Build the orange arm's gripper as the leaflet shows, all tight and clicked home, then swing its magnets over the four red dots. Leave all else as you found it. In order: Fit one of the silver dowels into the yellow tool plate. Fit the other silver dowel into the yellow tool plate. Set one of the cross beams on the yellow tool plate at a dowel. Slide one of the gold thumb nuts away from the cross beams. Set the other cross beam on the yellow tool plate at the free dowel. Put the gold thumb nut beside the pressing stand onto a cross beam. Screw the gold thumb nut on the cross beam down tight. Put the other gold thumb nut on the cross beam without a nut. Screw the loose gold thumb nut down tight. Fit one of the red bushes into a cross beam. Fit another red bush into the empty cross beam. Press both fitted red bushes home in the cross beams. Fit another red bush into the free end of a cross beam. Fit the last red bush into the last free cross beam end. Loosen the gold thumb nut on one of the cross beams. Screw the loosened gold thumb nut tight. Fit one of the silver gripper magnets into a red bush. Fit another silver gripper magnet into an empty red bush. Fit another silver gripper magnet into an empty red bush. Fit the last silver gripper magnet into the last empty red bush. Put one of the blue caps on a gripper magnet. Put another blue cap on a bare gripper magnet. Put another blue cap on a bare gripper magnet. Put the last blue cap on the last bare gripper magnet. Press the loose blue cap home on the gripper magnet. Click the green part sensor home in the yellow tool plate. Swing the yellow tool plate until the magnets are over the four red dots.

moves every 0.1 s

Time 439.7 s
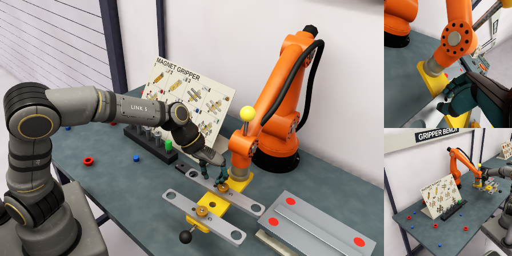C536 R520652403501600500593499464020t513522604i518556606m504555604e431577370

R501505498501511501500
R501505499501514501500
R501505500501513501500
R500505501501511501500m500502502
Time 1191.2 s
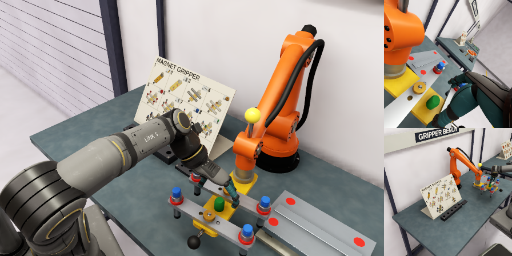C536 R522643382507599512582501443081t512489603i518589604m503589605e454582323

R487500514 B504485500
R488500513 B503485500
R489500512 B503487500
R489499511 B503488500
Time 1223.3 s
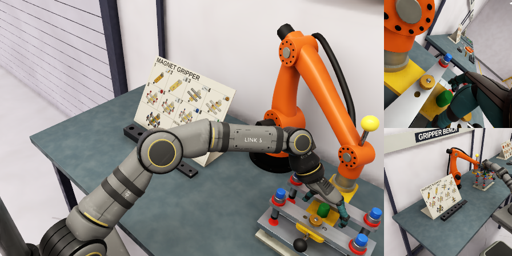C536 R590655379509599510569501428081t512489603i517589604m503590605e488603374

R499477498
R499478498
R498477498
R497478498
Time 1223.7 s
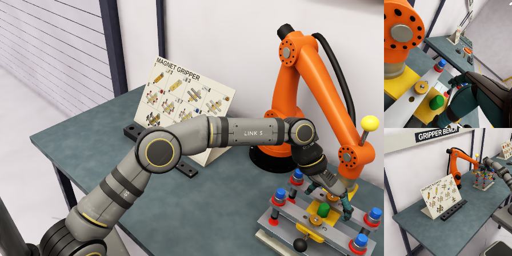C536 R589646378509599510569501428081t512489603i517589604m503590605e488601372

R497481498
R498484498
R499488498
R500492498
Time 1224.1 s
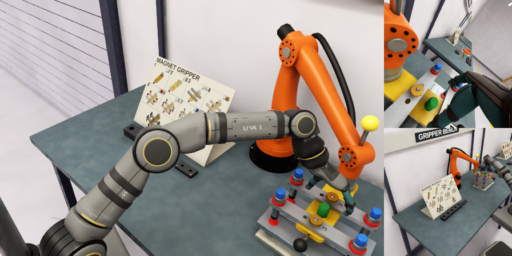C536 R588641378509599510569501428081t512489603i517589604m503590605e487599371

hold
hold
R500499500
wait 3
R498494498
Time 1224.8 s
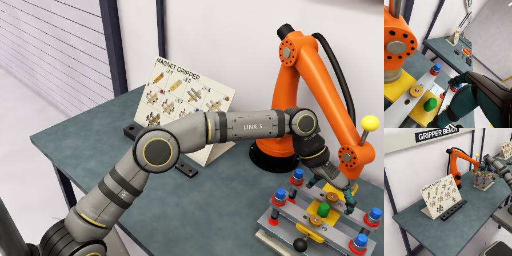C536 R588640378509599510569501428081t512489603i517589604m503590605e487599371

R495487495
R490477491
R485471488
R477470485499498501500
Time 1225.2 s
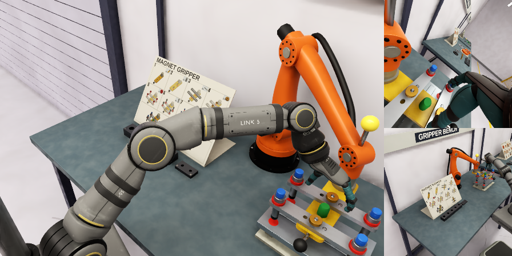C536 R586635376509599510570501428081t512489603i517589604m503590605e484595370

R470473485498496501500
R461480485497493502500
R455486485497492502500
R452490484497491503500
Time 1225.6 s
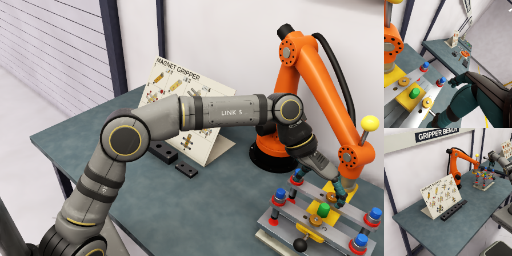C536 R576627371508599508573500432081t512489603i517589604m503590605e472585365

R452491483497491504500
R451490483496491504500
R451489484496491504500
R451488485496491503500
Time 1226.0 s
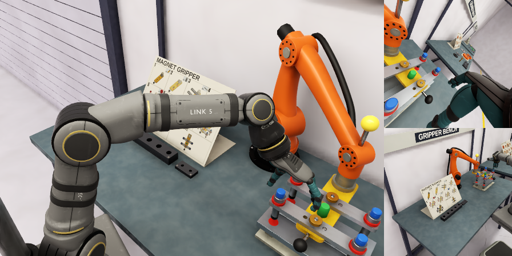C536 R557624365504600505581500441081t512489603i517589604m503590605e458576351

R453488486496492504500
R459489487497493503500
R466490488497494503500e487504449
R474491490498495502500
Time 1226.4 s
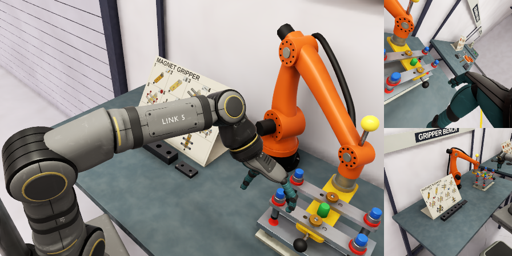C536 R544621361501600502585500448081t512489603i517589604m503590605e450575331

R482493493
R490496496
hold
hold
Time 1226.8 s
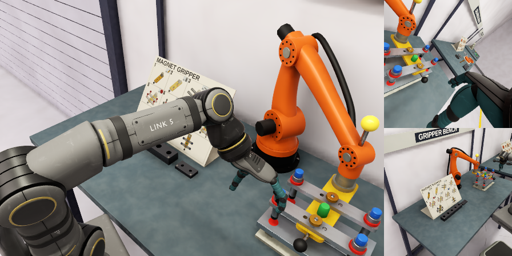C536 R538619358500600500587500451081t512489603i517589604m503590605e449576324

hold
hold
hold
hold
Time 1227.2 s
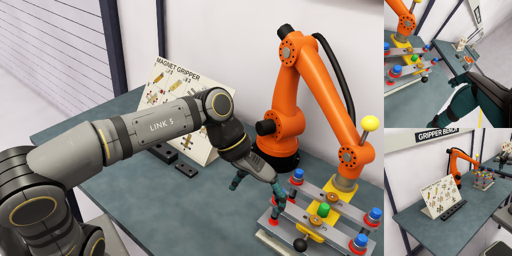C536 R538618358500600500587501451081t512489603i517589604m503590605e449576324

hold
hold
hold
hold
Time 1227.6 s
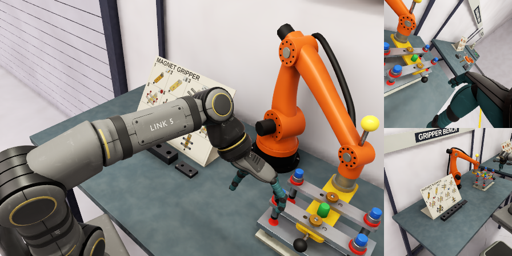C536 R538618358500600500587501451081t512489603i517589604m503590605e449576324

done
